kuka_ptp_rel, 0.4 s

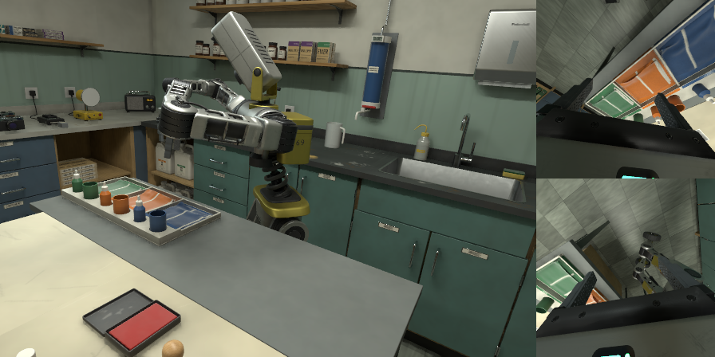R joints 138 73 -125 124 -68 91 113, 330 -290 162, -4 8 -100, -91 -41 0, 109. L joints 98 12 -78 109 93 -99 81, 348 -29 172, 15 -4 -99, 28 96 0, 109. Torso joints 427. Base. Camera 380 1145 466, -30 -90 -31, -95 29 7

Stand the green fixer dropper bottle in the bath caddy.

R: PTP_REL {A1 -0.03, A2 -0.06, A3 0.01, A4 -0.03, A5 0.01, A6 -0.02, A7 0.01}
L: PTP_REL {A1 0.67, A2 -2.08, A3 1.23, A4 5.61, A5 4.86, A6 -0.62, A7 8.66}
L: GRIP(108.8)
